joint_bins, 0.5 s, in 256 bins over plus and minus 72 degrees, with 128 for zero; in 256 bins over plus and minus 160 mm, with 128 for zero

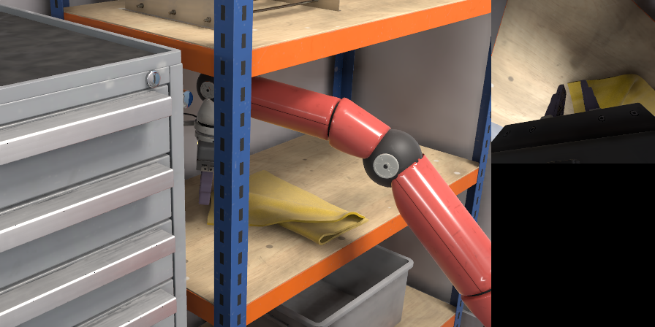R joints -13 36 7 47 -1 92 -27, 642 187 586, 8 8 -99, 72 -69 0, 29. Torso joints 6. Camera -268 1048 1173, 63 -68 -38, -73 -69 2

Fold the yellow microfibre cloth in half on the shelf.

132 122 130 145 128 118 117 68 128
